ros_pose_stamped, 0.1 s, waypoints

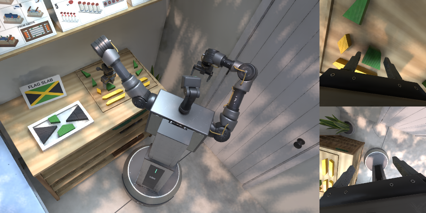R 456 -25 274, 0 0 -100, 0 -100 0, 110. L 241 577 44, 0 0 -100, 96 -29 0, 67. Base. Camera -751 62 1574, 54 5 -84, 35 -92 17
right_pose: {position: {x: 0.4561, y: -0.0253, z: 0.2741}, orientation: {x: 1.000, y: 0.000, z: 0.000, w: 0.000}}
right_gripper: {position: 0.1100}
left_pose: {position: {x: 0.2415, y: 0.5767, z: 0.0439}, orientation: {x: 0.802, y: 0.597, z: -0.001, w: 0.001}}
left_gripper: {position: 0.0667}
base: {forward: 0.0000, left: 0.0000, turn_left: 0.000}

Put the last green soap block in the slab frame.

right_pose: {position: {x: 0.4556, y: -0.0249, z: 0.2749}, orientation: {x: 1.000, y: 0.000, z: 0.000, w: 0.000}}
left_pose: {position: {x: 0.2419, y: 0.5772, z: 0.0379}, orientation: {x: 0.802, y: 0.597, z: 0.000, w: 0.001}}
base: {forward: 0.0002, left: -0.0002, turn_left: 0.000}
